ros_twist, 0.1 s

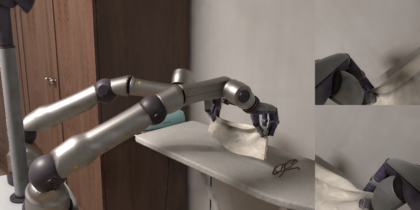R 801 -308 1006, 28 3 -96, 95 13 28, 0, tips 17 37 137, 22 52 137, 5 51 137, -12 53 134. L 762 -56 1005, 27 3 -96, -95 -13 -27, 0, tips 18 -37 137, 23 -54 138, 5 -54 138, -12 -53 134. Camera -211 -1342 1488, 46 85 -26, 88 -48 -1

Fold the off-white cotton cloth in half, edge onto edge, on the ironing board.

right_twist: {linear: {x: 0.000, y: 0.000, z: 0.000}, angular: {x: 0.00, y: 0.00, z: 0.00}}
right_gripper: {position: 0.000}
right_thumb: {thumb_x: 0.000, thumb_y: 0.000, thumb_z: 0.000}
right_index: {index_x: 0.000, index_y: 0.000, index_z: 0.000}
right_middle: {middle_x: 0.000, middle_y: 0.000, middle_z: 0.000}
right_ring: {ring_x: 0.000, ring_y: 0.000, ring_z: 0.000}
left_twist: {linear: {x: 0.000, y: 0.000, z: 0.000}, angular: {x: 0.00, y: 0.00, z: 0.00}}
left_gripper: {position: 0.000}
left_thumb: {thumb_x: 0.000, thumb_y: 0.000, thumb_z: 0.000}
left_index: {index_x: 0.000, index_y: 0.000, index_z: 0.000}
left_middle: {middle_x: 0.000, middle_y: 0.000, middle_z: 0.000}
left_ring: {ring_x: 0.000, ring_y: 0.000, ring_z: 0.000}
